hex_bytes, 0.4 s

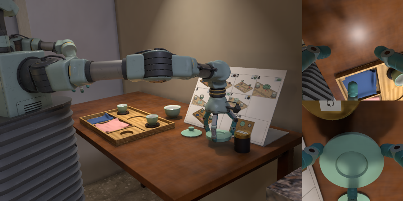R 231 398 993, 0 100 0, -100 0 -7, 92, tips 0 -56 147, 46 27 147, -46 26 147. L -423 283 1532, 14 98 10, 64 -17 75, 75, tips 0 45 146, 39 -23 146, -39 -23 146. Base. Camera 442, -2 24 97, 100 7 0

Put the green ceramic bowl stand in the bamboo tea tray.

7E78197C380080080074780080080080080080080080080080080080080080080077F800800800800800800800800800800800800
